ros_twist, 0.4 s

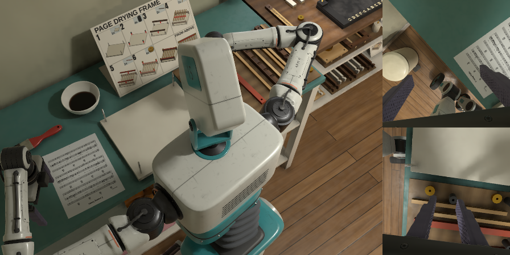R 368 -287 128, 0 1 -100, 99 -13 0, 38. L 353 405 213, 0 0 -100, 77 -64 0, 128. Base. Camera -356 416 1438, 42 -35 -84, -66 -75 -2

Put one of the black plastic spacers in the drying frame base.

right_twist: {linear: {x: 0.040, y: -0.040, z: -0.112}, angular: {x: 0.00, y: 0.00, z: 0.00}}
right_gripper: {position: 0.038}
left_twist: {linear: {x: 0.000, y: 0.000, z: 0.000}, angular: {x: 0.00, y: 0.00, z: 0.00}}
left_gripper: {position: 0.128}
cmd_vel: {linear: {x: 0.000, y: 0.000}, angular: {z: 0.000}}
